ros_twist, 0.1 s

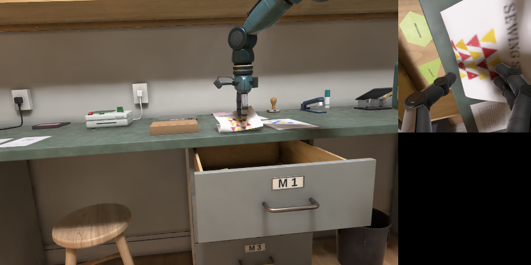R 535 330 239, 9 -2 -100, 98 -16 9, 47, tips 0 -17 122, 10 44 123, -10 44 124. Camera -228 532 336, 98 -8 -18, -9 -99 -5

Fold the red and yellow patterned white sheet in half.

twist: {linear: {x: -0.016, y: -0.027, z: -0.019}, angular: {x: 0.03, y: 0.09, z: 0.40}}
gripper: {position: 0.047}
thumb: {thumb_x: 0.000, thumb_y: 0.000, thumb_z: 0.000}
index: {index_x: 0.000, index_y: 0.000, index_z: 0.000}
middle: {middle_x: 0.000, middle_y: 0.000, middle_z: 0.000}
